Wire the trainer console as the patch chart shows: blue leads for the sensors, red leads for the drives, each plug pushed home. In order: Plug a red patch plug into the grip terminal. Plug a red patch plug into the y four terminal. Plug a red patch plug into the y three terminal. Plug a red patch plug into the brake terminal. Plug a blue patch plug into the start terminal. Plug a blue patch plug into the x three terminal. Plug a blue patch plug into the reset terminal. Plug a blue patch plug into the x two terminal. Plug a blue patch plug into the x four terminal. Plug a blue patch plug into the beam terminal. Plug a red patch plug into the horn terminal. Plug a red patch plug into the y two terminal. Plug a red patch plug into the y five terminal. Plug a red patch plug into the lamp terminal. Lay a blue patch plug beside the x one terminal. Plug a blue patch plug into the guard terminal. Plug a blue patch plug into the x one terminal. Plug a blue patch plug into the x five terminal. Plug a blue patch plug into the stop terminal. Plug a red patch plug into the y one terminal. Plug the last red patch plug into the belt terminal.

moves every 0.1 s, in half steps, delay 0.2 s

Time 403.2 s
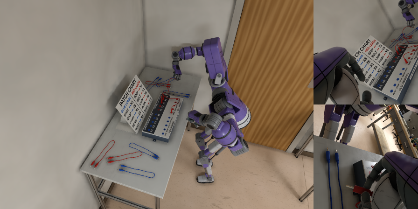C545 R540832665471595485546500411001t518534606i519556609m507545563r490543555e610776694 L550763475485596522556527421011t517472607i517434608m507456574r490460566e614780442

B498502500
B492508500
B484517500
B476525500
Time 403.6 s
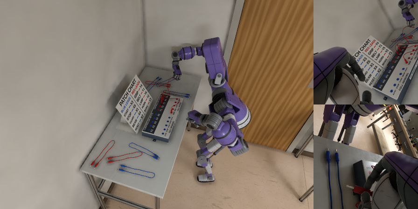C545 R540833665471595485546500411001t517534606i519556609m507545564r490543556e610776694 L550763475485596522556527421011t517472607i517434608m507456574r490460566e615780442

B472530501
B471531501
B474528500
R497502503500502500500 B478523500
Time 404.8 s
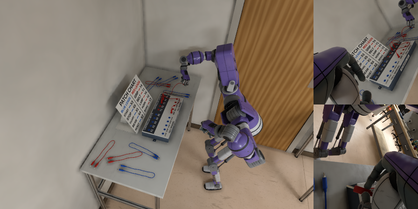C545 R556833646471595485546500411001t517534606i519556609m507545564r490543556e627776675 L567763456485596522556527421011t517472607i517434608m507456574r490460566e632780422

hold
hold
hold
hold
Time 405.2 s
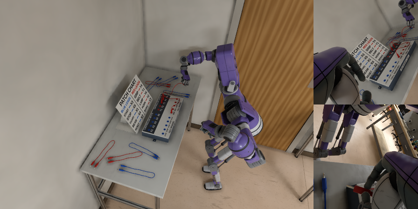C545 R557833645471595485546500411001t517534606i519556609m507545564r490543556e627776675 L567763456485596522556527421011t517472607i517434608m507456574r490460566e632780422

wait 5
Re499498502
Re499496502
Re499498502
Re500500500
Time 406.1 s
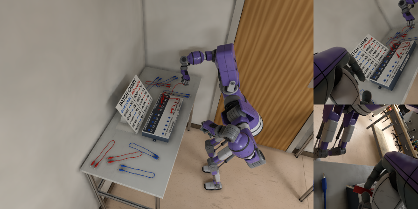C545 R557832645471595485546500411001t517534606i519556609m507545564r490543556e627776675 L567763456484596522556527421011t517472607i517434608m507456574r490460566e632780422

Re499500502
Re502498501
Re501500503
Re499500502
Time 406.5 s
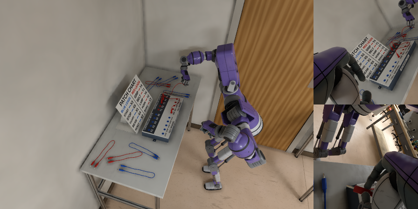C545 R557832645471595485546500411001t517534606i519556609m507545564r490543556e627776675 L567763456485596522556527421011t517472607i517434608m507456574r490460566e632779422

Re499500502
Re501498503
Re499500502
Re501498503
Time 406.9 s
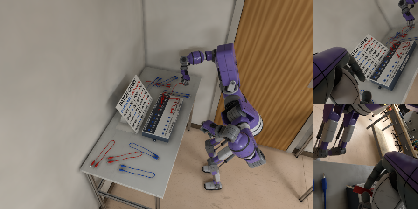C545 R557832645471595485546500411001t517534606i519556609m507545564r490543556e627776675 L567763456484596522556527421011t517472607i517434608m507456574r490460566e632779422

Re499498502
Re499498502
R496492499499500502500
R489470496497502508500e504496501
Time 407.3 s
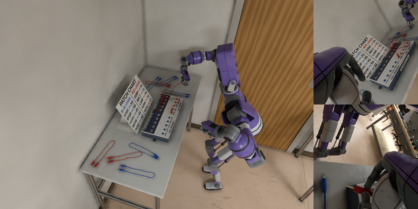C545 R557832645471595485546500411001t517534606i519556609m507545564r490543556e627775675 L567763456484596522556527421011t517472607i517434608m507456574r490460566e632779422

R468454489492506516500e502496501
R431454479486510529500e489506501
R407468470482514540500e479512499
R401486467480518546500i501494497m500500501r500500501e485512499
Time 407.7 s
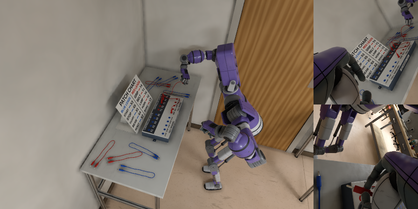C545 R554827644466593484544500410001t517534606i519556609m507545564r490543556e628775675 L567763456484596522556527421011t517472607i517434608m507456574r490460566e632779422

R413498469482518547500t500505497i501493496e494506500
R447506463484514541500t500506497m500500499r499500500e508500501
R481504458488512534500t500507496i502492495r500500499e527488503
R500506456492512531500t500508496i502491495
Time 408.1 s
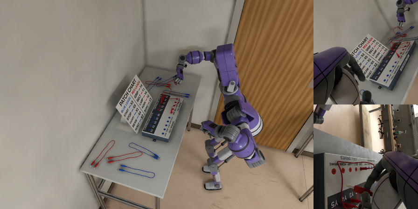C545 R534823638439576478534500406001t517534606i519555609m507545564r490543557e624777675 L567763456485596522556527421011t517472607i517434608m507456574r490460566e632780422

R507506456492512531500t501509496i502490494
R531530451491512533500
R557554450490514537500e567514495
R555572464494512530500
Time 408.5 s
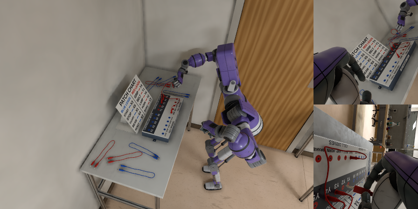C545 R531823629422558479526500403001t517534606i519555608m507545563r490543556e629775675 L567764455485596522556527421011t517472607i517434608m507456574r490460566e633779422

R533576477495506520500t501508496i502492495e540554494 Le496502499
R518570485496502511500t500505498i501494497
R505556491t500504498i501495497
R505562491m500500501
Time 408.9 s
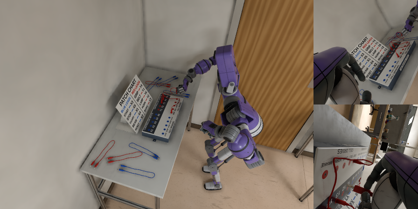C545 R539834623411543483519501402001t517534606i519555608m507545563r490543556e639781674 L567764456485596522556526421011t517472607i517434608m507456574r490460566e631781422

R502524494t500505498
Rt500504498 Le511490499
hold
Rr500500501
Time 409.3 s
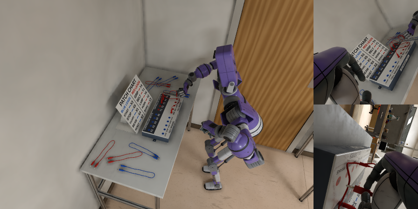C545 R539841622410540483519500402001t517534606i519555609m507545563r490543556e641790673 L567763456484596522556527421011t517472607i517434608m507456574r490460566e630781422

hold
hold
R502498501
hold
R500498500
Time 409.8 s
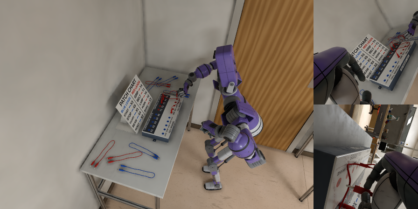C545 R539841622410540483519500402001t517534606i519555609m507545564r490543557e641791673 L567763456484596522556527421011t517472607i517434608m507456574r490460566e632780422

hold
hold
hold
R500494500
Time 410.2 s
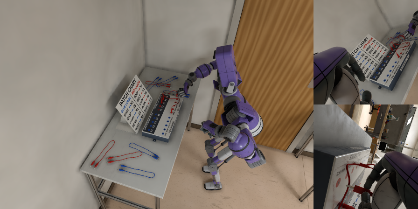C545 R539841622410540483519500402001t517534606i519555609m507545564r490543557e641791673 L567763456484596522556527421011t517472607i517434608m507456574r490460566e632780422

R501490498501502498500
R501492498501514498500e516508495
R500498500500526500500e528514493
R500500500499532502500
R500500500502532501500e518502496
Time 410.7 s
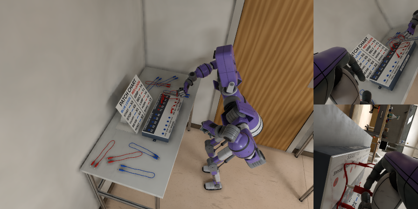C545 R539840622410541486516500401001t517534606i519555609m507545564r490543557e643791673 L567763456485596522556527421011t517472607i517434608m507456574r490460566e632780422

R500500500502532501500
R501498498500530500500
R501500498500520500500
hold
